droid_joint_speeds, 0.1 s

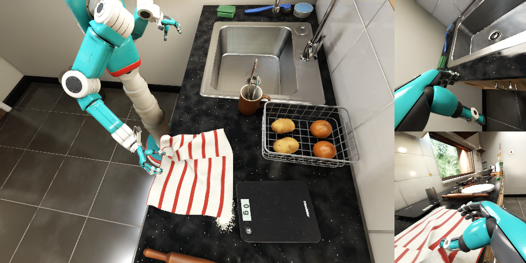R joints -58 -1 54 84 61 25 69, -84 -478 70, 71 -62 -34, -60 -78 15, 50, tips 10 1 82, 14 61 83, 3 60 83, -8 61 80, -18 62 71. L joints 18 -3 -53 129 -21 -115 41, 252 -25 129, 0 0 -100, -100 0 0, 63, tips 10 8 81, 14 -69 82, 3 -70 83, -8 -70 80, -19 -69 68. Torso joints 448. Camera -58 -731 625, 21 43 -88, 81 -58 -9

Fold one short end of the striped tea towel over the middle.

[-0.31, -0.13, 0.06, 0.27, 0.04, -0.06, 0.13, 0.21, 0.000, 0.000, 0.000, 0.000, 0.000, 0.000, 0.000, 0.000, 0.000, 0.000, 0.000, 0.000, 0.000, 0.000, 0.000, 0.00, 0.00, 0.00, 0.00, 0.00, 0.00, 0.00, 0.00, 0.000, 0.000, 0.000, 0.000, 0.000, 0.000, 0.000, 0.000, 0.000, 0.000, 0.000, 0.000, 0.000, 0.000, 0.000, 0.000]
